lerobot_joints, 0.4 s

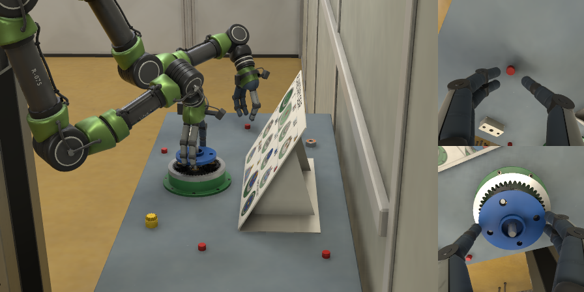R joints -44 7 105 24 -79 144, 389 139 89, 0 -1 -100, -13 -99 1, 100, tips 0 -57 146, 12 60 148, -12 60 148. L joints 46 19 82 41 -102 92, 474 532 51, 0 0 -100, 65 -76 0, 34, tips 0 26 145, 12 -25 147, -12 -25 147. Torso joints 668. Base. Camera 748 -1570 852, -16 91 -39, 99 16 -2
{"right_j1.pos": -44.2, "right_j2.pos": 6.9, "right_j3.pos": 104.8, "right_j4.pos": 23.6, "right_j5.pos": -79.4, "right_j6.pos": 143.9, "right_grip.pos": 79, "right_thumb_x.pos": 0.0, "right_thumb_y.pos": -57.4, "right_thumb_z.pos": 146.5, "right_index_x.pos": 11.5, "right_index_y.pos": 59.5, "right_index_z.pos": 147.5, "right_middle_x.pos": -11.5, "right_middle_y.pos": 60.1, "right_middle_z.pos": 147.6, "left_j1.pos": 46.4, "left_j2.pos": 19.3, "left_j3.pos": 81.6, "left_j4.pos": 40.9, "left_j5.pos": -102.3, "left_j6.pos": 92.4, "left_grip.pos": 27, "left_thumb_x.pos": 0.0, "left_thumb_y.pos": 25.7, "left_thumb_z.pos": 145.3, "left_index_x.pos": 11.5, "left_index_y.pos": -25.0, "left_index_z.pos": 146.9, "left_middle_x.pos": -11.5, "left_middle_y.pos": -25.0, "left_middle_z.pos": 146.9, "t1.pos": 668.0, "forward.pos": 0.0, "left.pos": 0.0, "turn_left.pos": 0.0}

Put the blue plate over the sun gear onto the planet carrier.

{"right_j1.pos": -44.1, "right_j2.pos": 6.6, "right_j3.pos": 104.0, "right_j4.pos": 23.8, "right_j5.pos": -78.4, "right_j6.pos": 143.3, "right_grip.pos": 67, "right_thumb_x.pos": 0.0, "right_thumb_y.pos": -35.1, "right_thumb_z.pos": 147.2, "right_index_x.pos": 11.5, "right_index_y.pos": 39.0, "right_index_z.pos": 148.7, "right_middle_x.pos": -11.5, "right_middle_y.pos": 41.3, "right_middle_z.pos": 148.9, "left_j1.pos": 46.4, "left_j2.pos": 19.3, "left_j3.pos": 81.6, "left_j4.pos": 40.9, "left_j5.pos": -102.3, "left_j6.pos": 92.4, "left_grip.pos": 26, "left_thumb_x.pos": 0.0, "left_thumb_y.pos": 25.1, "left_thumb_z.pos": 145.2, "left_index_x.pos": 11.5, "left_index_y.pos": -24.3, "left_index_z.pos": 146.8, "left_middle_x.pos": -11.5, "left_middle_y.pos": -25.1, "left_middle_z.pos": 146.9, "t1.pos": 668.0, "forward.pos": 0.1, "left.pos": 0.1, "turn_left.pos": 0.0}
